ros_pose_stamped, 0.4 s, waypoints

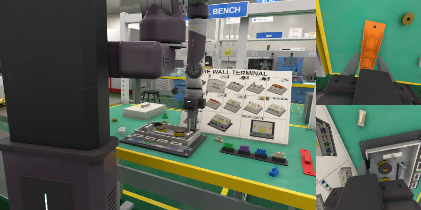R 306 -264 44, 0 1 -100, -97 26 0, 14. L 316 222 45, -1 0 -100, -27 -96 0, 56. Base. Camera -553 -316 308, 95 22 -21, 22 -97 2
right_pose: {position: {x: 0.3057, y: -0.2635, z: 0.0437}, orientation: {x: -0.609, y: 0.793, z: 0.004, w: 0.001}}
right_gripper: {position: 0.0139}
left_pose: {position: {x: 0.3159, y: 0.2215, z: 0.0445}, orientation: {x: 0.991, y: -0.134, z: -0.003, w: 0.002}}
left_gripper: {position: 0.0559}
base: {forward: 0.0000, left: 0.0000, turn_left: 0.000}

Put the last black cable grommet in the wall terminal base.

right_pose: {position: {x: 0.3049, y: -0.2625, z: 0.0336}, orientation: {x: -0.609, y: 0.793, z: 0.005, w: 0.004}}
right_gripper: {position: 0.0000}
left_pose: {position: {x: 0.3161, y: 0.2215, z: 0.0444}, orientation: {x: 0.991, y: -0.134, z: -0.003, w: 0.002}}
base: {forward: 0.0000, left: -0.0001, turn_left: 0.000}
